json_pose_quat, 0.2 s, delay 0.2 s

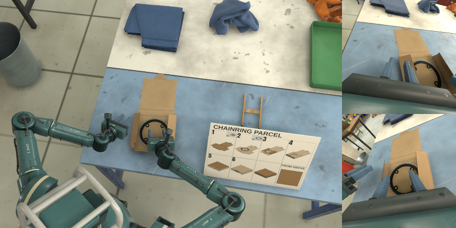R 498 5 101, 62 53 -58, 47 -84 -27, 53. L 509 168 95, 82 -3 -57, -2 -100 1, 26. Base. Camera 88 -315 1455, 35 20 -92, 39 -92 -5
{"right": {"position": [0.498, 0.005, 0.101], "rotation": [0.229, -0.874, -0.164, -0.396], "gripper": 0.053}, "left": {"position": [0.509, 0.168, 0.095], "rotation": [0.011, 0.885, -0.007, 0.466], "gripper": 0.026}, "base": [0.000, 0.000, 0.000]}

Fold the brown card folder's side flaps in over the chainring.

{"right": {"position": [0.495, 0.062, 0.096], "rotation": [0.307, -0.886, -0.058, -0.344], "gripper": 0.045}, "left": {"position": [0.563, 0.204, 0.092], "rotation": [0.070, 0.872, -0.126, 0.468], "gripper": 0.009}}
